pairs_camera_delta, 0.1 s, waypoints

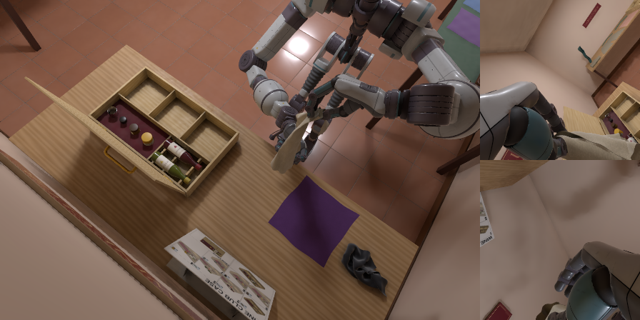R 168 -22 1158, -50 32 -81, 74 64 -21, 36, tips 22 30 153, 30 86 155, 6 86 155. L 200 -123 810, -60 39 70, 68 72 17, 0, tips 22 -50 152, 30 -69 154, 6 -67 153. Base. Camera 2197, 8 -40 -91

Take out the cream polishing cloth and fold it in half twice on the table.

R: position x=+0 y=+0 z=+0 rotation rx=+0.2 ry=+0.0 rz=-0.3 grip=-1 thumb thumb_x=+0 thumb_y=+0 thumb_z=+0 index index_x=+0 index_y=-1 index_z=+0 middle middle_x=+0 middle_y=-1 middle_z=+0 | L: position x=-3 y=-2 z=-1 rotation rx=+0.2 ry=-1.2 rz=-2.6 thumb thumb_x=+1 thumb_y=-9 thumb_z=-3 index index_x=+0 index_y=+8 index_z=-3 middle middle_x=+0 middle_y=+0 middle_z=+0 | base forward=+1 left=+0 turn_left=+0.0
